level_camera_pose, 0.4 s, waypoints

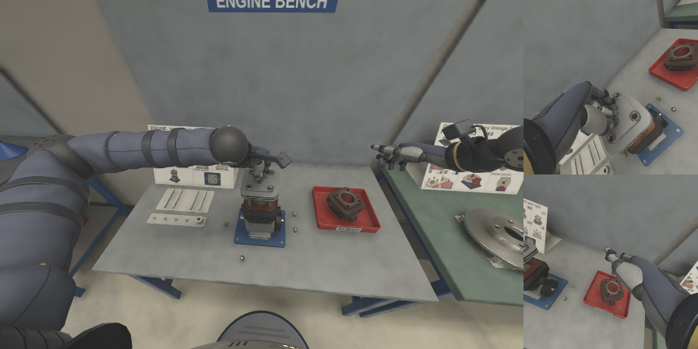R 324 334 322, -39 92 3, 8 0 100, 0, tips 64 96 80, 23 80 105, 5 84 111, -13 78 106, -31 68 91. L -3 388 367, 4 100 3, -34 5 -94, 12, tips 15 -34 124, 24 -59 125, 6 -62 125, -10 -43 56, -22 -42 51. Base. Head 5 46. Camera 703, 0 72 70, 100 0 0
R581583330461592503508500600000t500500500i500500500m500500500r500500500l500500500 L499597342504600503466505406012t500500500i500500500m500500500r500500500l500500500 B500500500 E500500

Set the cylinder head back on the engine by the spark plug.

Rt499500501i500499500l500499500 L499598341504600504466505406000t502473489i497512495m500516492r500501500
